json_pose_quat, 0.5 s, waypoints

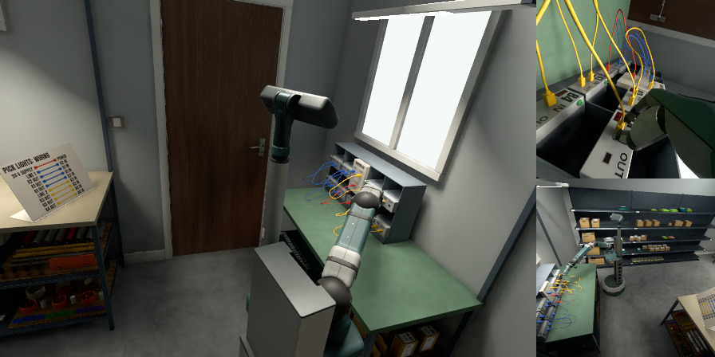R 767 463 230, 88 -8 -47, 10 99 3, 3, tips 17 34 124, 16 57 126, 7 45 63. Base. Camera -440 -444 918, 45 79 -41, 89 -45 10
{"arm": {"position": [0.767, 0.463, 0.230], "rotation": [0.516, 0.052, 0.855, -0.016], "gripper": 0.003, "thumb": [0.017, 0.034, 0.124], "index": [0.016, 0.057, 0.126], "middle": [0.007, 0.045, 0.063]}, "base": [0.000, 0.000, 0.000]}

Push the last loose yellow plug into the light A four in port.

{"arm": {"position": [0.764, 0.462, 0.229], "rotation": [0.518, 0.053, 0.854, -0.013], "gripper": 0.000, "thumb": [0.020, 0.072, 0.105], "index": [0.024, 0.019, 0.103]}, "base": [0.000, 0.000, -0.002]}
